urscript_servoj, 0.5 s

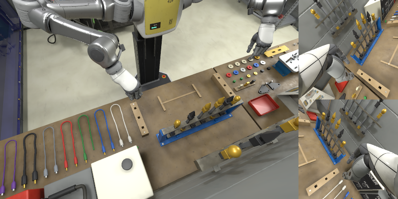R joints 88 101 -84 135 85 -47 32, 536 -329 1148, 0 0 -100, 88 47 0, 19, tips 14 26 134, 17 76 136, 7 47 80, -11 44 71. L joints 103 100 -100 135 84 -43 32, 539 328 1147, 0 0 -100, -88 47 0, 20, tips 14 -25 134, 17 -76 135, 7 -47 80, -11 -43 71. Torso joints 762. Base. Camera 879 -390 1727, -44 18 -88, 38 92 0
servoj([1.5391, 1.7609, -1.4602, 2.3613, 1.4792, -0.8134, 0.5548]) # right
rq_move(207) # right
set_thumb([0.014, 0.026, 0.134]) # right
set_index([0.017, 0.076, 0.136]) # right
set_middle([0.007, 0.047, 0.080]) # right
set_ring([-0.011, 0.044, 0.071]) # right
servoj([1.7903, 1.7526, -1.7503, 2.3511, 1.4740, -0.7586, 0.5552]) # left
rq_move(206) # left
set_thumb([0.014, -0.025, 0.134]) # left
set_index([0.017, -0.076, 0.135]) # left
set_middle([0.007, -0.047, 0.080]) # left
set_ring([-0.011, -0.043, 0.071]) # left
set_torso([0.762])
set_base([0.000, 0.000, 0.0000])

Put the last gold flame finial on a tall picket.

halt
